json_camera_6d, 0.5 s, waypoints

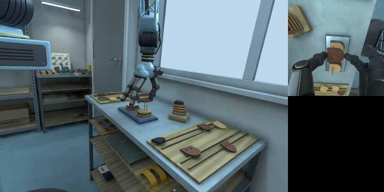R 4 9 746, -7 96 26, -80 10 -59, 51, tips 0 -39 176, 30 95 176, 0 36 178, -30 106 172. Base. Camera 307, 7 -96 -25
{"arm": {"position": [0.004, 0.009, 0.746], "rotation": [0.599, 0.246, -0.762, -0.798, 0.104, -0.593], "gripper": 0.051, "thumb": [0.000, -0.039, 0.176], "index": [0.030, 0.095, 0.176], "middle": [0.000, 0.036, 0.178], "ring": [-0.030, 0.106, 0.172]}, "base": [0.000, 0.000, 0.000]}

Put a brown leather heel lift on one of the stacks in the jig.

{"arm": {"position": [0.003, 0.014, 0.748], "rotation": [0.599, 0.246, -0.762, -0.798, 0.104, -0.593], "gripper": 0.037, "thumb": [0.000, -0.032, 0.175], "index": [0.030, 0.095, 0.176], "middle": [0.000, 0.026, 0.176], "ring": [-0.030, 0.108, 0.171]}, "base": [0.000, 0.000, 0.000]}
